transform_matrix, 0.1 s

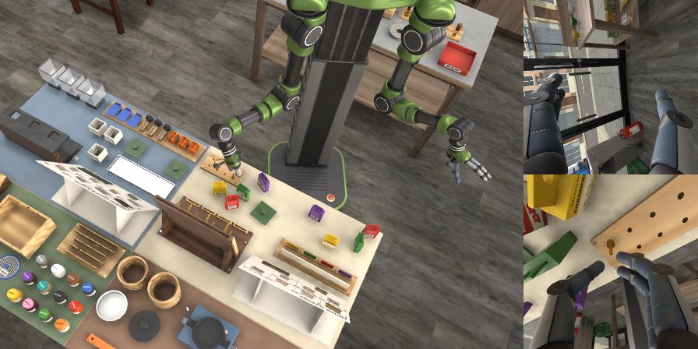R 352 -436 883, -8 12 -99, -85 -53 1, 16, tips 0 -17 145, 12 16 147, -12 16 147. L 443 523 1060, 67 56 -50, -38 -32 -87, 126, tips 0 75 145, 12 -74 147, -12 -74 147. Base. Camera 1331 -444 2602, -49 6 -87, -1 100 8
right matrix: 0.522 -0.849 -0.080 0.352 -0.841 -0.528 0.117 -0.436 -0.141 0.006 -0.990 0.883; gripper: 0.016; thumb: 0.000 -0.017 0.145; index: 0.012 0.016 0.147; middle: -0.012 0.016 0.147
left matrix: 0.640 -0.381 0.667 0.443 -0.768 -0.316 0.557 0.523 -0.002 -0.869 -0.495 1.060; gripper: 0.126; thumb: 0.000 0.075 0.145; index: 0.012 -0.074 0.147; middle: -0.012 -0.074 0.147
base: 0.000 0.000 0.000

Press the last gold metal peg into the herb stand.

right matrix: 0.523 -0.849 -0.076 0.352 -0.841 -0.528 0.115 -0.436 -0.138 0.003 -0.990 0.880; thumb: 0.000 -0.018 0.146; middle: -0.012 0.016 0.146
